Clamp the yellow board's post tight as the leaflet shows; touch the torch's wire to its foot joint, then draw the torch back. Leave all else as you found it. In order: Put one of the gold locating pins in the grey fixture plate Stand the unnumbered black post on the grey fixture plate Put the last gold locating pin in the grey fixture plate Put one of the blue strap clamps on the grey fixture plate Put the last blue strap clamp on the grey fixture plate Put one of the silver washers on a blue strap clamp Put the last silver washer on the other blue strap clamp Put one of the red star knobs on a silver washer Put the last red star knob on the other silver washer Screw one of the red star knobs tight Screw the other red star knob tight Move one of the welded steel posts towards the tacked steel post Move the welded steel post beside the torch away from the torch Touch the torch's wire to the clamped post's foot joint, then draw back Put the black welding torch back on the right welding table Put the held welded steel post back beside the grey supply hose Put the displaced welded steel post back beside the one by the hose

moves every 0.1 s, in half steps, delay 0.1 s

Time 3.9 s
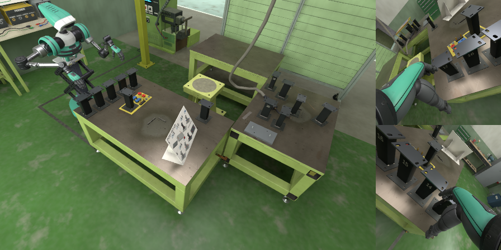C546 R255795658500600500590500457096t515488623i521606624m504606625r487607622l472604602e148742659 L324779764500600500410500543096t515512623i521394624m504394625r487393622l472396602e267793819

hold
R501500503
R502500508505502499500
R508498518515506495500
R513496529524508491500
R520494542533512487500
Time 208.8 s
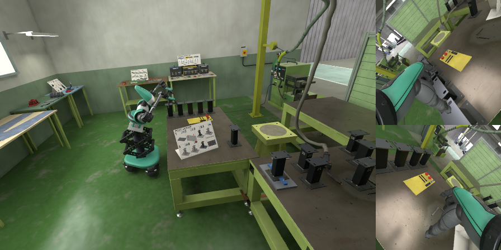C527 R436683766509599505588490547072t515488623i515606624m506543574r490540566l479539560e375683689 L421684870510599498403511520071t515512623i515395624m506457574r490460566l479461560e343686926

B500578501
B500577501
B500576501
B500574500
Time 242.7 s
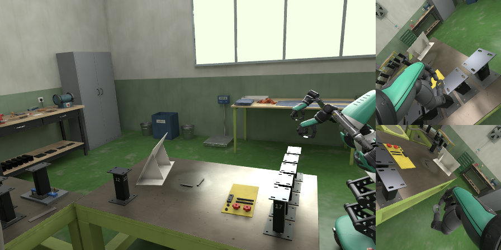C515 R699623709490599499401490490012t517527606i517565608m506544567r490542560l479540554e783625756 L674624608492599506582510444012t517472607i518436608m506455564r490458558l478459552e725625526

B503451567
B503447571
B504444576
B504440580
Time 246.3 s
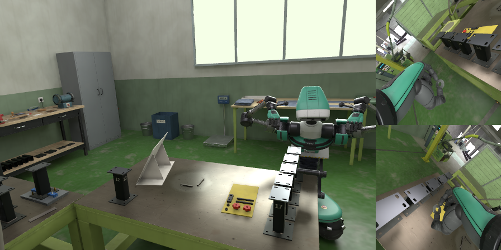C515 R642623658499599490491490401012t517527607i518565608m506543568r490542561l478540555e612625750 L737625613493599493571510570012t517472607i518435608m506455564r490458558l478459552e827625648

B500458500
B500454501
B500449501
B500445501
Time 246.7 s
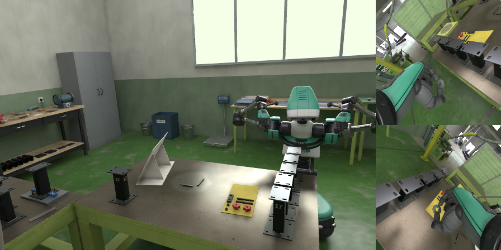C515 R626623665499599490491490401012t517527607i518565608m506543568r490542561l478540555e595625757 L720625621493599493571510570012t517472607i518435608m506455564r490458558l478459552e811626656

B500441500
B500438500
B500434501
B500431501
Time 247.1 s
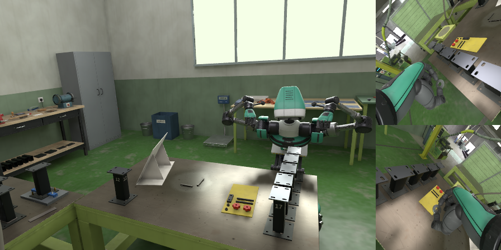C515 R603623676499599490491490401012t517527607i518565608m506543568r490542561l478540555e573625768 L698625632493599493571510570012t517472607i518435608m506455564r490458558l478459552e788626667

B500428501
B500426501
B500424501
B500422500
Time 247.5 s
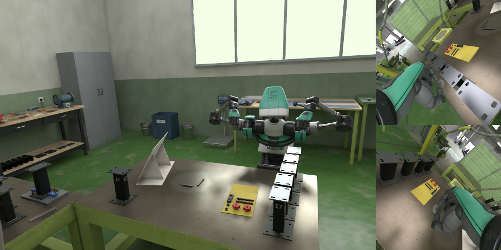C515 R580624686499599490491490401012t517527607i518565608m506543568r490542561l478540555e553625777 L675625643493599493571510570012t517472607i518435608m506455564r490458558l478459552e769625677

B500421501
B500421501
B500420501
B500420500
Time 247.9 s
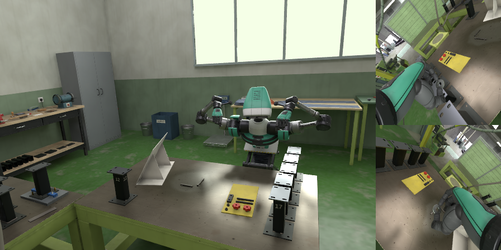C515 R552624700499599490491490401012t517527607i518565608m506543568r490542561l478540555e525625790 L647625656493599493570510570012t517472607i518435608m506455564r490458558l478459552e741626690

B500420501
B500421501
B500422501
B500424501
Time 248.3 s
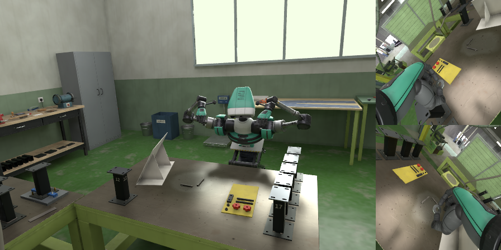C515 R519624715499599490492489401012t517527607i518565608m506543568r490542561l478540555e489625806 L615624671493599493570510570012t517472607i518435608m506455564r490458558l478459552e705625707

B500426501
Lt500497499 B501428501
B500430500
B500433500
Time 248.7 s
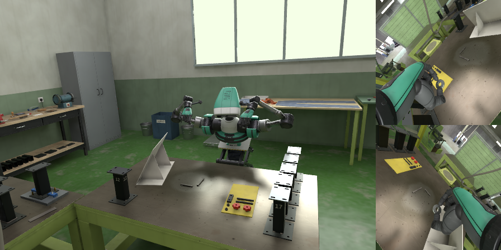C515 R496623725499599489492489401012t517527607i518565608m506543568r490542561l478540555e469625815 L592624682493599493570510571012t517472607i518435608m506455564r490458558l478459552e685625717

B500436501
B501440501
B500444501
B500449500
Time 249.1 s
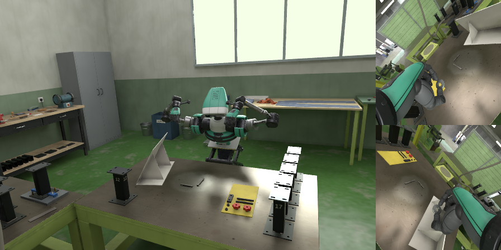C515 R471624736499599490492489401012t517527607i518565608m506543568r490542561l478540555e440625828 L566625694493599493570510571012t517472607i518435608m506455564r490458558l478459552e656625730

B500453500
B500457500
B500462501
B500467501
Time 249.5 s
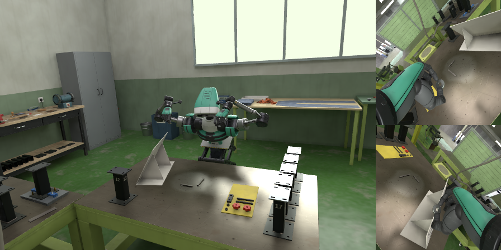C515 R457624743499599490492489401012t517527607i518565608m506543568r490542561l478540555e427625834 L552624700493599493570510571012t517472607i518435608m506455564r490458558l478459552e644625736

B500473500
B500478500
B500483500
B500488500
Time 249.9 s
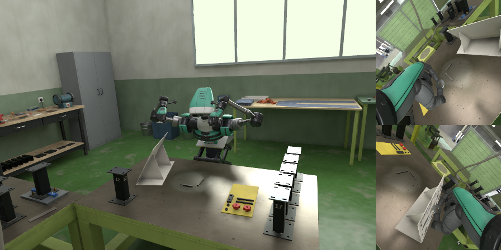C515 R447624748499599489492489401012t517527607i518565608m506543568r490542561l478540555e415625839 L542624705493599493570510571012t517472607i518435608m506455564r490458558l478459552e632625741

hold
B500497500
B500495500
B500489501
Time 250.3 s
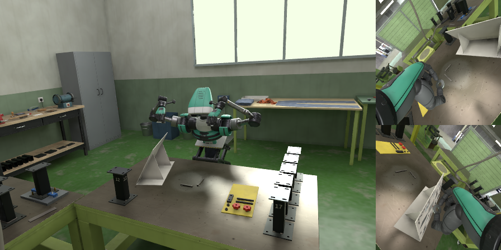C515 R445623748499599490492490401012t517527607i518565608m506543568r490542561l478540555e413625840 L541625706493599493570510571012t517472607i518435608m506455564r490458558l478459552e630625742

B500484500
B500478500
B500473500
B500467501
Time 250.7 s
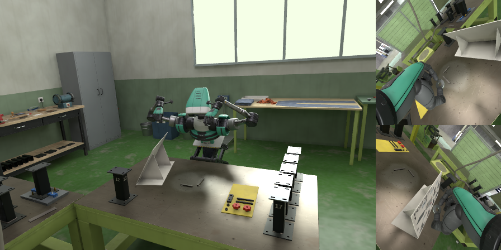C515 R437623752499599490492490401012t517527607i518565608m506543568r490542561l478540555e406625843 L533625709493599493570510571012t517472607i518435608m506455564r490458558l478459552e622626746

B500462500
B500457500
B500453500
B500449500
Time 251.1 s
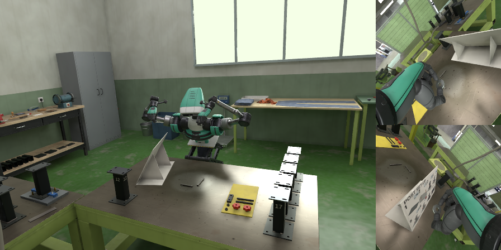C515 R424623758499599490492490401012t517527607i518565608m506543568r490542561l478540555e395625848 L520625715493599493570510571012t517472607i518435608m506455564r490458558l478459552e612626751

B500444500
B500440500
B500437500
B500434500
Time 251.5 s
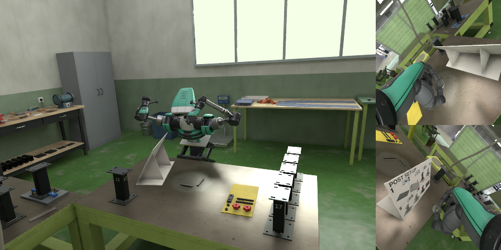C515 R404623767499599490492490401012t517527607i518565608m506543568r490542561l478540555e375625857 L499625724493599493570510571012t517472607i518435608m506455564r490458558l478459552e592626760

B500430500
B500428500
B500426500
Rt500501498i500498500 B500424501
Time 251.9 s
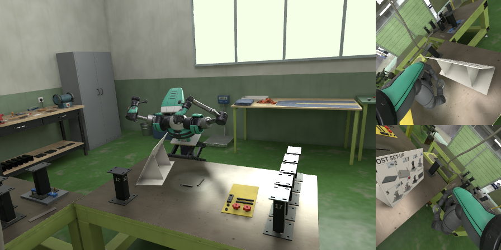C515 R375624780499599490492490401012t517527607i518565608m506543568r490542561l478540555e344625872 L470624738493599493570510571012t517472607i518435608m506455564r490458558l478459552e560625774

B500423501
B500422500
B500421500
B500420500
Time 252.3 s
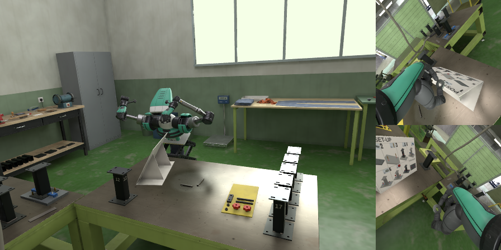C515 R350623791499599490493490401012t517528606i517565609m506543568r490542561l478540555e322625881 L446625749493599493570510571012t517472607i518435608m506455564r490458558l478459552e539625784

B500421500
B500422500
B500423500
B500424500
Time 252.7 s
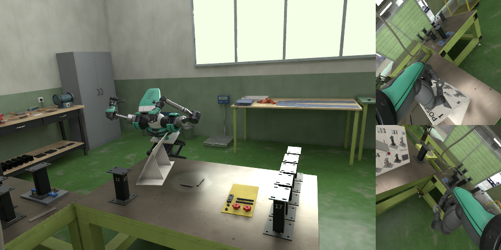C515 R318624806499599490493490401012t517528606i517565609m506543568r490542561l478540555e286625897 L413625764493599493570510571012t517472607i518435608m506455564r490458558l478459552e503625800

B500425500
B500428500
Rt500501500i501497498 B500430500
B500433500
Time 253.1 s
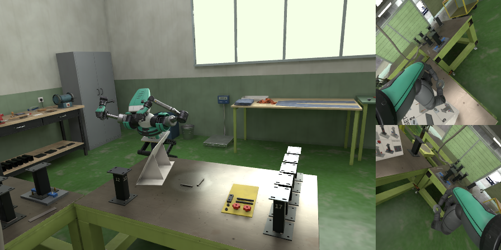C515 R291624818499599490493489401012t517528606i517565609m506543568r490542561l478540555e260625910 L386624776493599493570510571012t517472607i518435608m506455564r490458558l478459552e476625812

B500436501
B500440500
B500444500
B500448500
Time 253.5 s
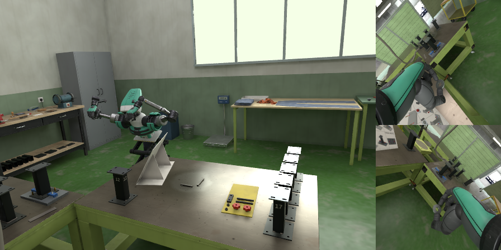C515 R269624828499599489493489401012t517527606i518565608m506543568r490542561l478540555e237625920 L364624786493599493570510571012t517472607i518435608m506455564r490458558l478459552e454625822

B500452500
B500457500
B500462500
B500467500
